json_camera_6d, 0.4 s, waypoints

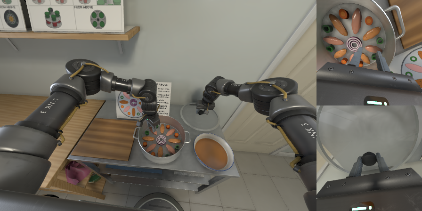R 321 49 800, 1 56 83, -100 -6 6, 39. L -41 138 661, 1 71 70, -64 -53 55, 40. Base. Camera 674, 0 -72 -70
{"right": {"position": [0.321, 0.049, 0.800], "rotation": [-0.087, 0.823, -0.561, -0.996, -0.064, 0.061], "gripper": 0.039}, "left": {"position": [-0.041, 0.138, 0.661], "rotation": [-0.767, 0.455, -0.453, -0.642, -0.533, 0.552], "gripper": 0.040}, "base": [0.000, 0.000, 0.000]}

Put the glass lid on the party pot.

{"right": {"position": [0.274, 0.026, 0.715], "rotation": [-0.084, 0.825, -0.559, -0.996, -0.057, 0.065], "gripper": 0.001}, "left": {"position": [-0.137, 0.122, 0.616], "rotation": [-0.767, 0.445, -0.463, -0.642, -0.531, 0.553], "gripper": 0.106}, "base": [0.000, 0.000, 0.001]}
